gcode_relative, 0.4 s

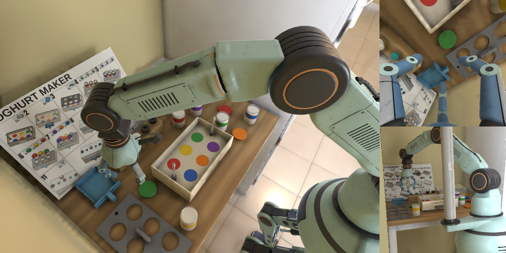R 519 305 949, -1 -1 -100, -40 92 0, 72, tips 0 -51 147, 35 20 147, -35 20 147. Base. Camera 220 468 1527, 34 -53 -78, -81 -58 4

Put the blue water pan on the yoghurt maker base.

G91 G1 X38.4 Y54.3 Z-43.5 A0.2 B-0.1 C5.8 S46.0
M100 (thumb) 0.0 10.5 -1.0
M100 (index) -10.2 -6.2 -2.9
M100 (middle) 10.2 -6.2 -2.9
